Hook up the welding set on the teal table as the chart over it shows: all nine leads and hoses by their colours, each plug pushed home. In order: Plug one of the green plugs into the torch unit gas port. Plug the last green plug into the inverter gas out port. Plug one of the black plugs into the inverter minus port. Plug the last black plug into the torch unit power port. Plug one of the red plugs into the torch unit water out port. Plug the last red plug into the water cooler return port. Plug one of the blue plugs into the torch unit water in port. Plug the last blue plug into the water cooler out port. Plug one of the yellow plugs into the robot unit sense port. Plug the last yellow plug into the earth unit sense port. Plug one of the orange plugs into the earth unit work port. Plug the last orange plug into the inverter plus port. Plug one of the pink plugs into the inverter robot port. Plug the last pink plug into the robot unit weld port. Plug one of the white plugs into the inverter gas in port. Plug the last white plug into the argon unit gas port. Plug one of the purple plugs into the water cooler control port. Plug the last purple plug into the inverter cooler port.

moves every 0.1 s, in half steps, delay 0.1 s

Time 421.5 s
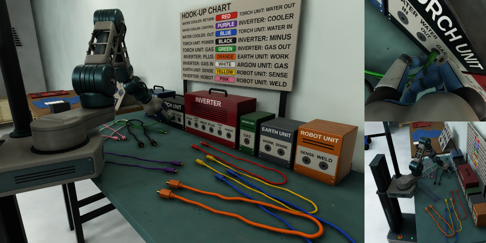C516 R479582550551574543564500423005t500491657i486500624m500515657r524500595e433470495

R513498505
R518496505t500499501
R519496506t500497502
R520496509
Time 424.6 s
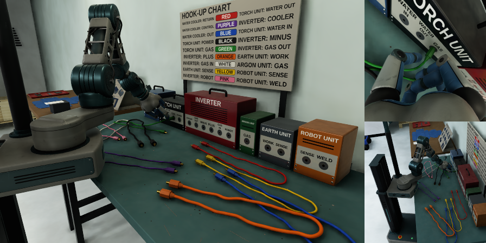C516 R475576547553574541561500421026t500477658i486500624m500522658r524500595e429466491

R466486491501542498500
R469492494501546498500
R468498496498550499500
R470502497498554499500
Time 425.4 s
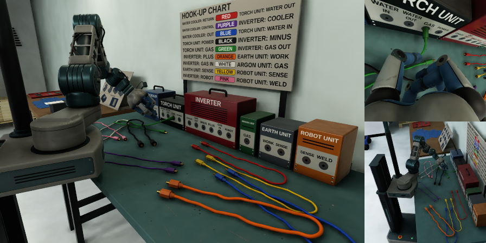C516 R463574544568573499499500400026t500477658i486500624m500522658r524500595e409474503

R488512500499548497500
R493512501500542500500
R495514502500538500500
R497518498498530499500
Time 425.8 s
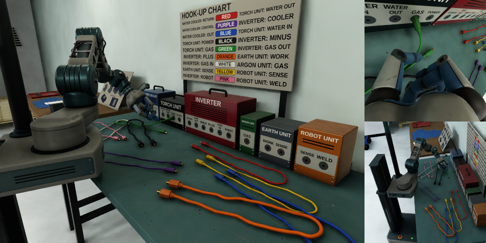C516 R460577543564573474462500408026t500477658i486500624m500522658r524500595e407487514

R497520496498520499500
R500514496
hold
hold
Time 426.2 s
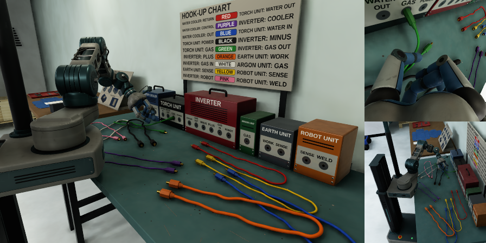C516 R459580542560572466451500413026t500477658i486500624m500522658r524500595e407493516

hold
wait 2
R502498501
hold
hold
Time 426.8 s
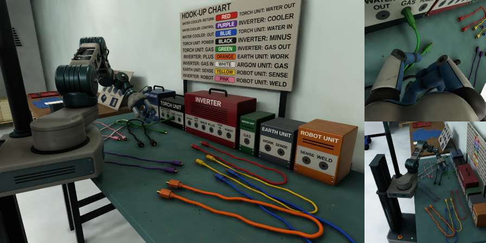C516 R460580543560572466451500413026t500477658i486500624m500522658r524500595e407492516

hold
Rt500508501m500495501
hold
Rt500509500m500495501
Rt500505499m500494500
Rt500503499m500494499
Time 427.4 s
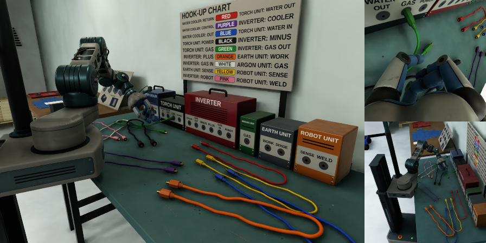C516 R460580543560572466451500413012t500486658i486500624m500517659r524500595e407492516

hold
Rm500497499
hold
hold
R514502492
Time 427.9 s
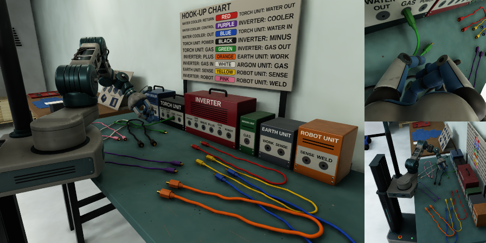C516 R460580543560572466451500413005t500488658i486500624m500512658r524500595e407492516

R529504484
R539508478
R539514478
R536520481
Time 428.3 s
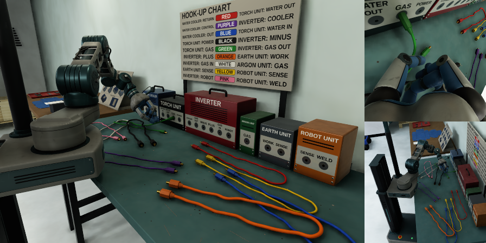C516 R464581540560572466451500413005t500488658i486500624m500512658r524500595e410491516

R533522482501498498500
R529522484
R523522488
R517522491
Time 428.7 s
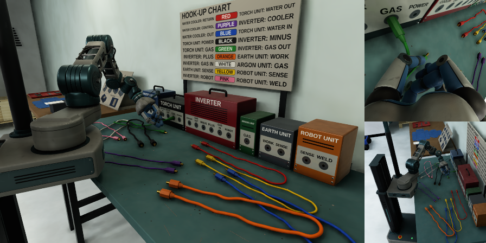C516 R471585536561572466452500412005t500488658i486500624m500512658r524500595e415491516

R514522492
R510520494
R506516497
R503510499
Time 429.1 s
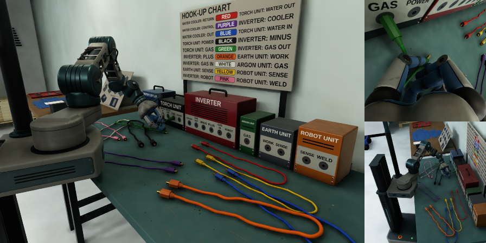C516 R474589535561572467452501412004t500488658i486500624m500512658r524500595e417492516

R502506497
R509504489
R515504481
R518504476
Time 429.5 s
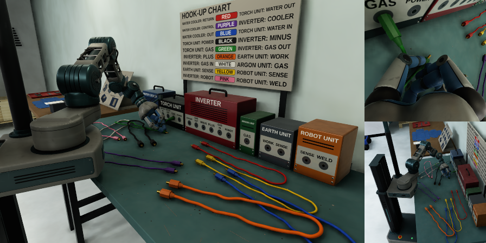C516 R475590534562572467452501412004t500488658i486500624m500512658r524500595e417492516

R519504474499500502500t500501500
R521504475
R522502473
R521502475t500501499
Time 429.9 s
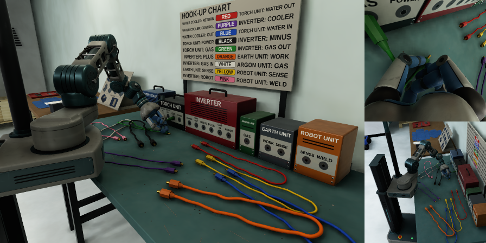C516 R478590530561572468453501412004t500488658i486500624m500512657r524500595e419490515

R517502477
R510502485
hold
R501498498
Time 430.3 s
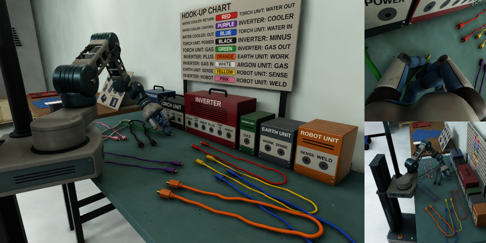C516 R481590526561572467452500412004t500489657i486500624m500512657r524500595e421489514

R501494498
R501494498t500500501
hold
R500498500
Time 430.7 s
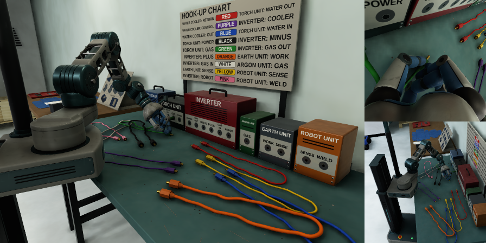C516 R482590525561572467452500412004t500489657i486500624m500512658r524500595e421488513

hold
hold
hold
Rt500492499m500505500
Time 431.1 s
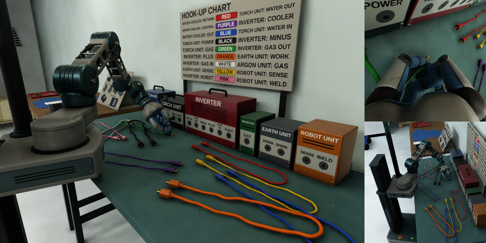C516 R482589525561572467452500412004t500488658i486500624m500512658r524500595e421488513

hold
R500500500t500491500m500505500
Rt500495500m500505500
Rm500506500
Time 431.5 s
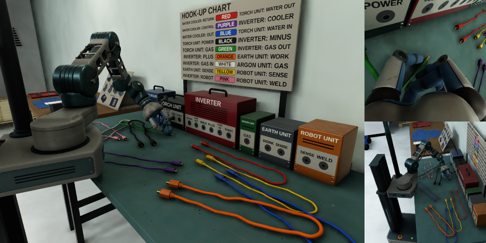C516 R482589525561572467452500412018t500479658i486500624m500516657r524500595e421488513

hold
hold
hold
hold
R496506503500498500500
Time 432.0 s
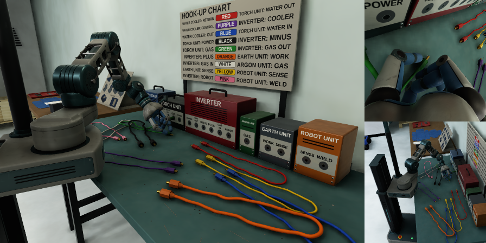C516 R482589525561572467452500412025t500478657i486500624m500522658r524500595e421488513

R494512506500494500500
R494514506
R497514501500496500500
R500510500
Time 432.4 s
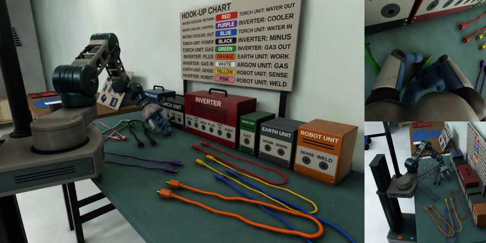C516 R481592526562572469455500411025t500478657i486500624m500522658r524500595e420489514

hold
Rm500501500
hold
Rt500500501
Rm500502501
R500500500500500500500
Rt500499501
Rt500498500m500501501
Rm500500501
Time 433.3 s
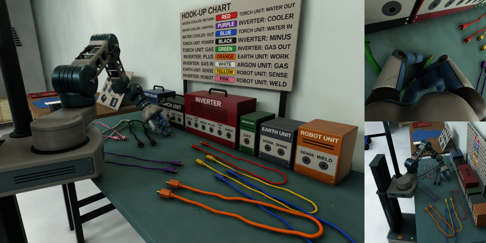C516 R481592526562572469455500411026t500477658i486500624m500523658r524500595e420490514

Rt500497499m500499501
Rt500499499m500499500
Rt500507500m500496500
Rt500508500m500495500
Rm500495500
Rm500495500
Rt500501500m500494499
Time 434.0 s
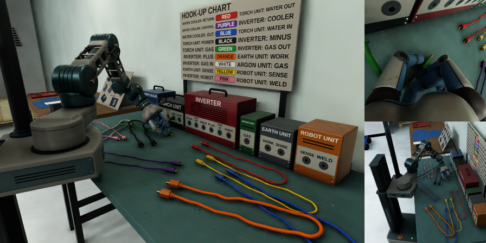C516 R481592526562572469455500411017t500483657i486500624m500519658r524500595e420490514

Rm500492498
Rt500502500m500492497
Rt500503500m500492496
Rt500505499m500495497
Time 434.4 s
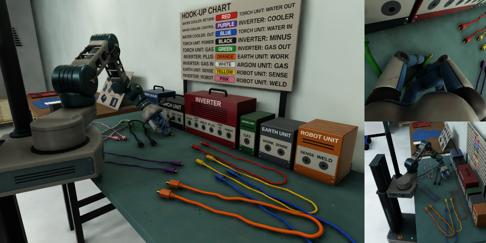C516 R481592526562572469455500411014t500483658i486500624m500515658r524500595e420490514

Rt500506498m500498498
Rt500506497m500499498
Rt500506496m500499498
hold
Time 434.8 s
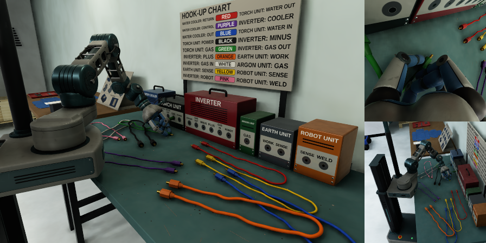C516 R481592526562572469455500411013t500485658i486500624m500517658r524500595e420490514

Rt500503497m500496498
hold
Rt500500503m500488495
Rt500502503
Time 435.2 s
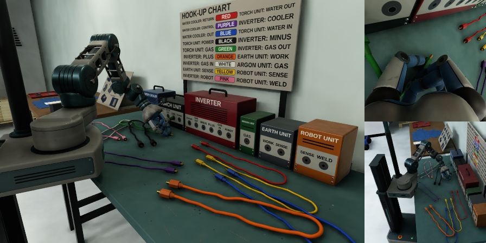C516 R481592526562572469455500411013t500486656i486500624m500518658r524500595e420490514

Rt500505502m500489495
Rt500505500m500490495
Rt500506498
Rt500504496
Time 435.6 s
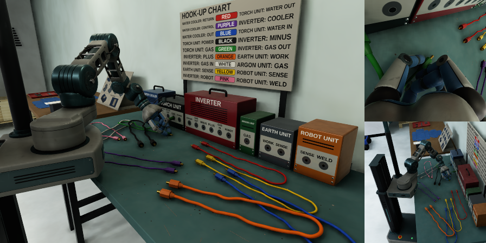C516 R480592526562572469455500411012t500486660i486500624m500517657r524500595e420490514

Rt500499498
Rt500496498
Rt500498498
hold
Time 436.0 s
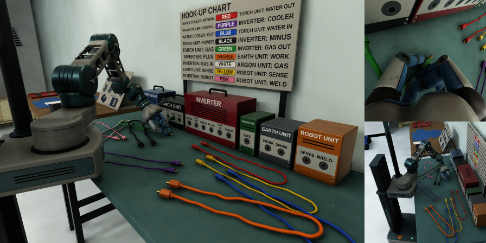C516 R481592526562572469455500411013t500483659i486500624m500515656r524500595e420490514

hold
hold
Rt500507500m500494499
Rt500508501m500489495
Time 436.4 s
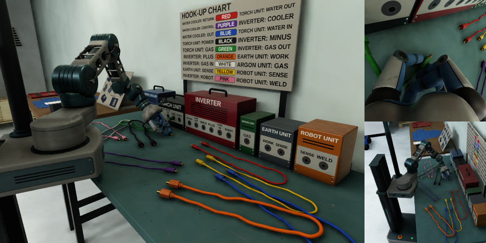C516 R481592526562572469455500411013t500481658i486500624m500513656r524500595e420490514

Rm500489494
Rt500511498
Rt500514494
Rt500515492
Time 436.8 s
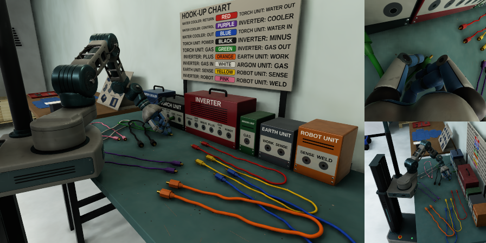C516 R481592527563572469455501410011t500484661i486500624m500513656r524500595e420489514

Rt500511494
Rt500507495
Rt500504495
Rt500503496
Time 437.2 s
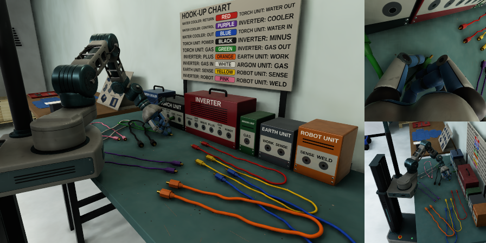C516 R481592526562572469455500411011t500484659i486500624m500515656r524500595e420490514

Rt500506495
hold
hold
R498486499
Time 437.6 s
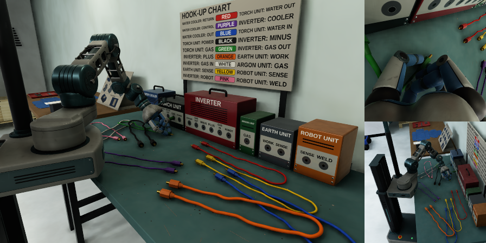C516 R481592526562572469455500411011t500483657i486500624m500513656r524500595e420490514

R497468496
R502452485500496500500
R510448474500490500500t500499503
R524458452500484500500t500498503
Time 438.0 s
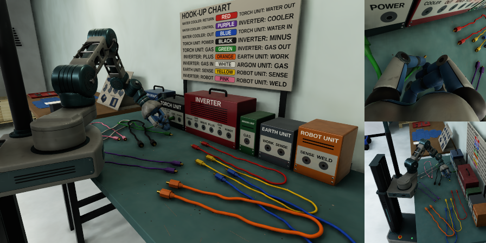C516 R481584524563572471458500409000t500488655i486500624m500505652r524500595e419482510

R529474448500486500500
R520490468500492500500
R507498492
R499500502
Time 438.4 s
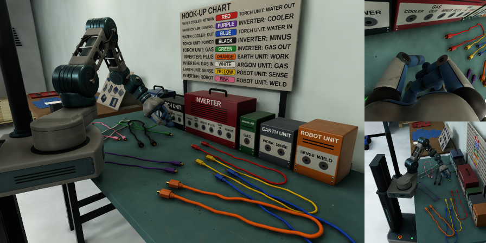C516 R485581517565572476465500406000t500486657i486500624m500503651r524500595e422476504

hold
Rt500492500m500510505
R500500500m500510504
Rt500493500m500509504
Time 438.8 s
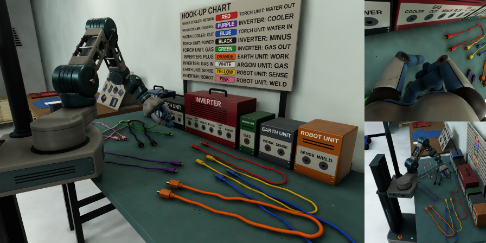C516 R485581517565572476465500406006t500482657i486500624m500507653r524500595e422476504

Rm500509503
Rm500509503
Rm500509502
hold
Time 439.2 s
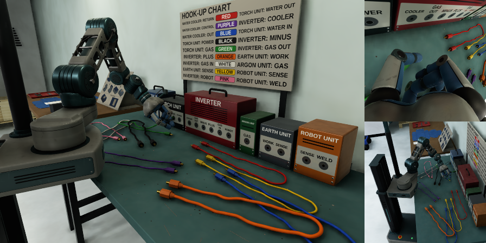C516 R485581517565572476465500406021t500478657i486500624m500518657r524500595e422476504

hold
hold
hold
R509478512
R515456527500502500500
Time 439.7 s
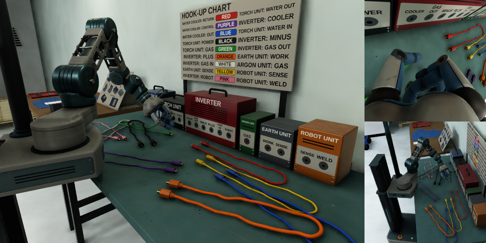C516 R485580517565572476465500406026t500478658i486500624m500522657r524500595e422475504

R503448548499510497500
R483454564497518494500
R454478571496522491500
R433506563496524491500
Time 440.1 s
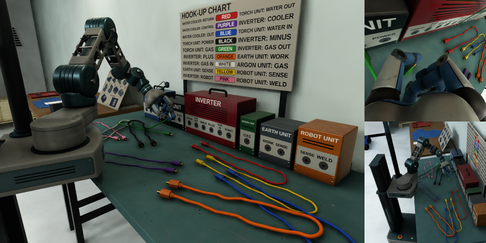C516 R485571526565571471459500409026t500478658i486500624m500523657r524500595e420477506

R429530545495522493500
R439544528497518494500
R458546509496512495500
R474540497497508496500
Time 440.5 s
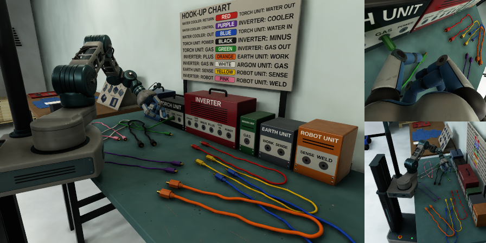C516 R472575536563567459446500416026t500478658i486500624m500523657r524500595e412493517

R488524493
hold
hold
R500500500
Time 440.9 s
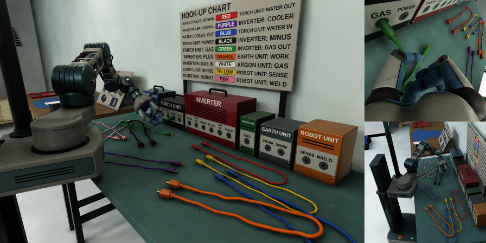C516 R469581535562565456443500418026t500478658i486500624m500523657r524500595e410498519

hold
hold
R516506488
R532514479
R543520471
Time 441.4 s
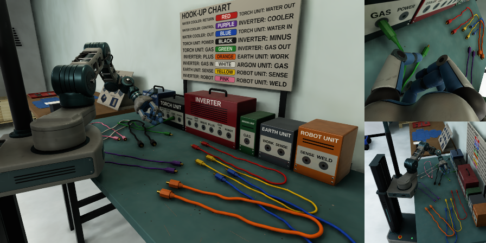C516 R469581534562565457443500418026t500478658i486500624m500523657r524500595e410498519

R543522471500498500500
R537526475500496500500
R530528478
R522528485
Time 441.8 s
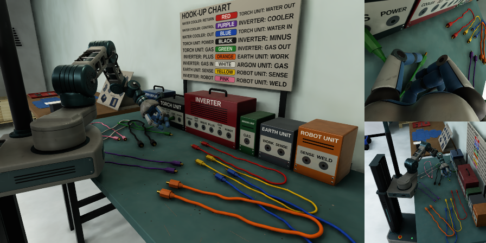C516 R478586529563565457444500417026t500478658i486500624m500523657r524500595e416496518

R516526488500498500500
R510522494
R505518496
hold
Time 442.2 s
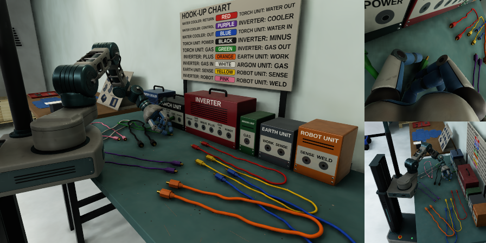C516 R482592526563565458445500417026t500478658i486500624m500523657r524500595e419499519

hold
R500500500
hold
hold
hold
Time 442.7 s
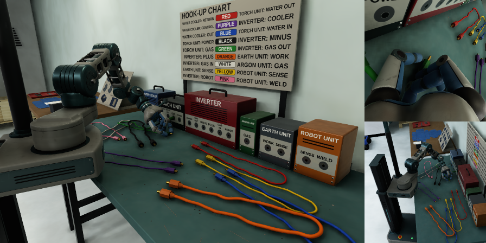C516 R482592526563565458445500417026t500478657i486500625m500522657r524500595e419499519

hold
R500502500
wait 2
Rm500495501
Rt500509500m500491498
Rt500507501m500491497
R500502500t500506501m500492496
Rt500502501m500494497
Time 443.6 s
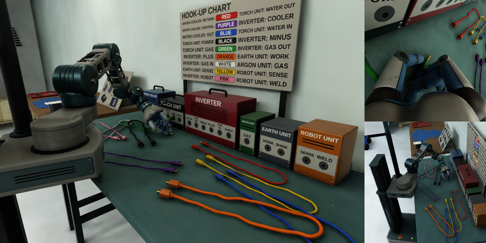C516 R482592526564565458445500417014t500483658i486500625m500516656r524500595e419499519

Rm500493497
R501504498499500502500
hold
Rm500494498
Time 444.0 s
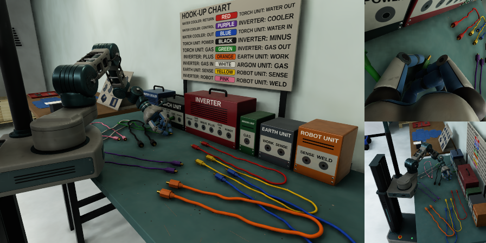C516 R482592526564565458445500417013t500484659i486500625m500516656r524500595e419499519

hold
hold
hold
Rt500511496m500488494
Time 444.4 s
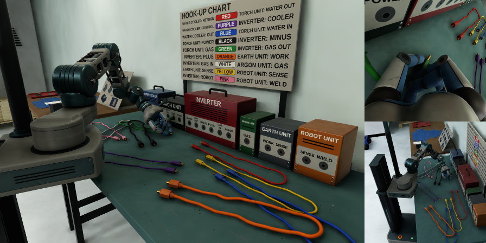C516 R482592526564565458445500417013t500484659i486500625m500516657r524500595e419499519

Rt500513494
Rt500514492
Rt500512493
Rt500510493
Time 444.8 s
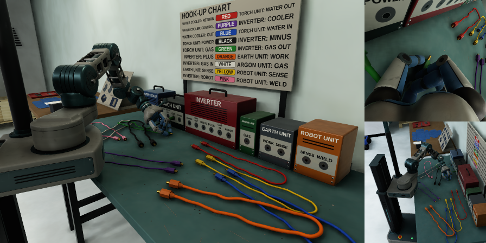C516 R482592526563565458445500417011t500486658i486500625m500517657r524500595e419499519

hold
Rt500509493
hold
Rt500510495
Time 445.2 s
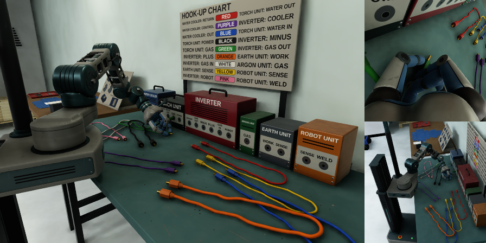C516 R482593526563565458445500417012t500486656i486500624m500516657r524500595e419499519

hold
hold
R505484503
R511468509500498500500
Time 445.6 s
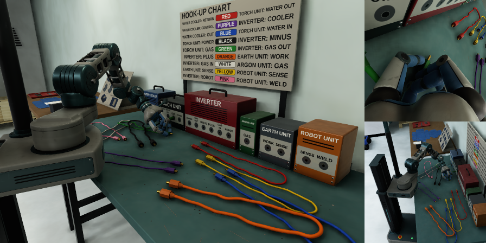C516 R482592526563565458445500417012t500486657i486500625m500516657r524500595e419499519

R515460510502486501500
R515460506502474501500
R516458500501464503500
R521458496502458505500
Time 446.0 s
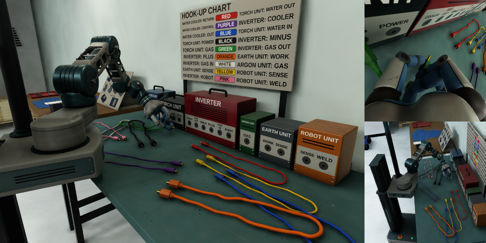C516 R485584528567566467456500410011t500486657i486500625m500516657r524500595e420492516

R527458488502454505500
R534458480502450505500
R541464472501446507500
R544472465501444507500
